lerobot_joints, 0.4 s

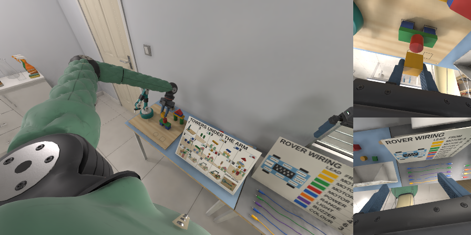R joints 74 61 -62 122 90 -106 60, 643 -301 1157, 0 0 -100, 0 -100 0, 110. L joints 92 62 -119 94 101 -90 23, 652 510 873, -50 5 -86, -11 -99 0, 34. Torso joints 748. Base. Head 33 44. Camera 132 46 1511, 60 39 -70, 55 -84 0
{"right_j1.pos": 74.0, "right_j2.pos": 60.6, "right_j3.pos": -62.0, "right_j4.pos": 122.1, "right_j5.pos": 90.3, "right_j6.pos": -105.8, "right_j7.pos": 59.6, "right_grip.pos": 100, "left_j1.pos": 91.7, "left_j2.pos": 62.0, "left_j3.pos": -118.8, "left_j4.pos": 94.3, "left_j5.pos": 101.4, "left_j6.pos": -89.9, "left_j7.pos": 23.3, "left_grip.pos": 31, "t1.pos": 748.1, "forward.pos": 0.0, "left.pos": 0.0, "turn_left.pos": 0.0, "pan.pos": 33.1, "tilt.pos": 43.9}

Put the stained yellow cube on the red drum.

{"right_j1.pos": 74.0, "right_j2.pos": 60.5, "right_j3.pos": -62.0, "right_j4.pos": 122.0, "right_j5.pos": 90.3, "right_j6.pos": -105.8, "right_j7.pos": 59.6, "right_grip.pos": 100, "left_j1.pos": 90.9, "left_j2.pos": 61.5, "left_j3.pos": -118.7, "left_j4.pos": 93.7, "left_j5.pos": 101.2, "left_j6.pos": -89.3, "left_j7.pos": 23.1, "left_grip.pos": 22, "t1.pos": 748.0, "forward.pos": 0.0, "left.pos": 0.0, "turn_left.pos": 0.0, "pan.pos": 33.1, "tilt.pos": 44.0}
